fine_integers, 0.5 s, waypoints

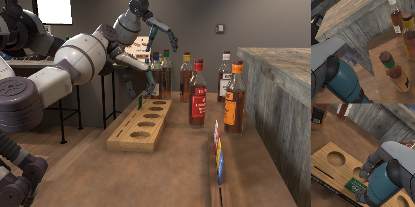R 691 -144 91, 6 -1 -100, 100 -7 6, 30, tips 22 33 153, 30 83 154, 5 83 155. L 781 287 238, 0 0 -100, -100 0 0, 119, tips 21 14 152, 30 -130 154, 6 -130 154. Camera 765 -1247 335, -1 97 -25, 100 1 0
69101,-14356,9096,22636,21143,581,2978,2175,3290,15291,3016,8300,15413,522,8315,15451,78094,28692,23759,-22220,22208,7,11900,2132,1356,15192,2992,-12958,15361,576,-13008,15449

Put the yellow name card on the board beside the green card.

70693,-17612,13642,22641,21141,570,2973,2170,3304,15290,3013,8308,15411,526,8324,15448,78099,28707,23757,-22220,22209,4,11900,2132,1355,15192,2992,-12958,15361,576,-13008,15449
